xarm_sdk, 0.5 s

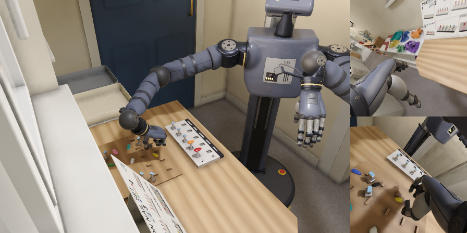R 449 -487 61, 0 0 -100, -68 73 0, 13, tips 18 27 107, 18 66 108, 6 43 74, -10 40 66, -21 39 60. L 527 24 276, 0 0 -100, -100 0 0, 96, tips 15 12 123, 21 -106 124, 4 -106 125, -13 -107 122, -28 -104 102. Base. Camera 1306 -228 873, -79 -16 -59, -18 98 -2
right.set_servo_cartesian([449.0, -486.8, 61.3, 180.0, 0.0, -137.1])
right.set_gripper_position(115)
right.move_thumb(17.7, 26.9, 106.6)
right.move_index(17.7, 66.4, 108.0)
right.move_middle(6.5, 43.4, 74.1)
right.move_ring(-9.7, 39.6, 65.8)
right.move_little(-21.2, 39.3, 59.6)
left.set_servo_cartesian([527.0, 24.0, 276.4, 180.0, 0.0, -90.0])
left.set_gripper_position(850)
left.move_thumb(15.1, 12.0, 123.1)
left.move_index(21.1, -105.7, 124.2)
left.move_middle(4.0, -106.2, 125.3)
left.move_ring(-12.5, -106.9, 121.6)
left.move_little(-28.1, -104.4, 102.2)
base.move(0.0, 0.0, 0.0)

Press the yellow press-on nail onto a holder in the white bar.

right.set_servo_cartesian([448.7, -488.1, 26.5, 178.8, 0.0, -139.9])
right.move_thumb(17.6, 27.7, 107.1)
right.move_middle(6.5, 43.5, 74.2)
right.move_ring(-9.7, 39.8, 65.8)
right.move_little(-21.5, 39.8, 59.0)
left.set_servo_cartesian([527.1, 24.0, 276.3, 180.0, 0.0, -90.0])
